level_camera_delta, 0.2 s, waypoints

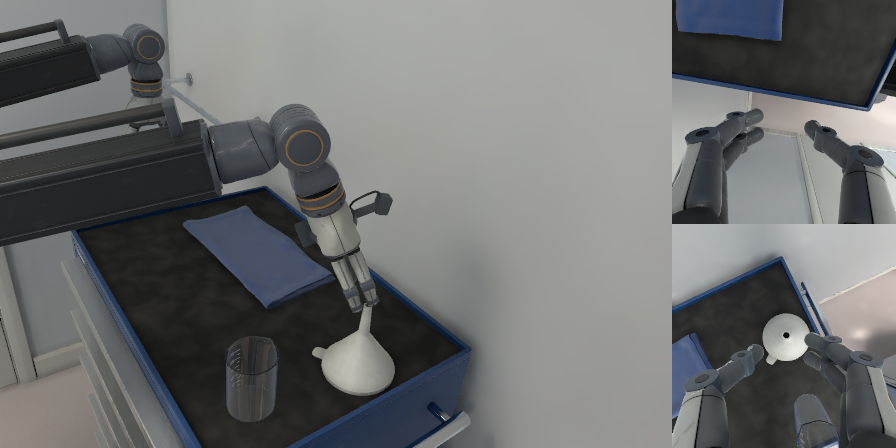R 74 445 603, 39 92 10, 25 0 -97, 44, tips 0 -31 145, 12 30 146, -12 30 146. L -346 483 1038, -1 100 -1, -72 -1 -69, 45, tips 0 31 146, 12 -30 147, -12 -30 146. Camera 603, 5 50 87, 99 -10 0

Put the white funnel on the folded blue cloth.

R502505500500500500498t500502500i500498500m500497500 L500500500500500500501t500500499i500500500m500499501
